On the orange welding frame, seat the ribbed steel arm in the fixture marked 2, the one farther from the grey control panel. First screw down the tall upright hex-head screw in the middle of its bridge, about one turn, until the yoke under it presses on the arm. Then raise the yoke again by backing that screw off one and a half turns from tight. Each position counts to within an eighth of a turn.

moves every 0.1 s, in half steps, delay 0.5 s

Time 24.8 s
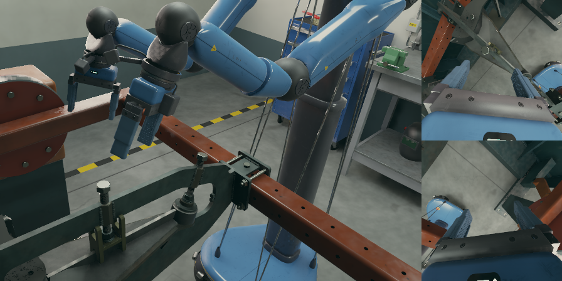C531 R433617462485598484401485499094e496591521 L473594390469593480528529591094e551574442

hold
hold
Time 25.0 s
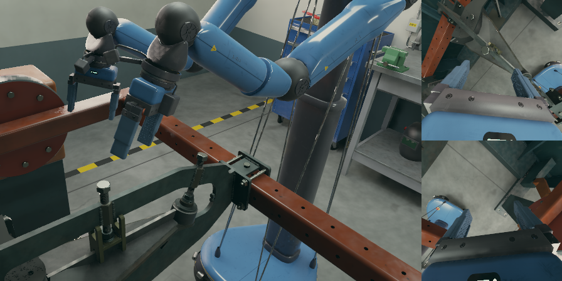C531 R433617462485598484401485499094e496591521 L473594390469593480528529591094e551574442

done
